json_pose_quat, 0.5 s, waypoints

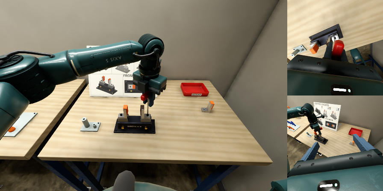R 263 -337 382, 82 36 -45, 45 -89 10, 110. L 452 -75 159, 0 0 -100, -70 -72 0, 17. Base. Head -8 39. Camera 114 -11 469, 77 -10 -63, -13 -99 0
{"right": {"position": [0.263, -0.337, 0.382], "rotation": [0.080, -0.821, -0.221, -0.520], "gripper": 0.110}, "left": {"position": [0.452, -0.075, 0.159], "rotation": [0.001, -0.926, 0.377, 0.000], "gripper": 0.017}, "base": [0.000, 0.000, 0.000], "head": [-0.132, 0.681]}

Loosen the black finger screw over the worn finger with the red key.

{"left": {"position": [0.450, -0.075, 0.158], "rotation": [0.005, -0.570, 0.822, 0.001], "gripper": 0.000}, "head": [-0.134, 0.679]}
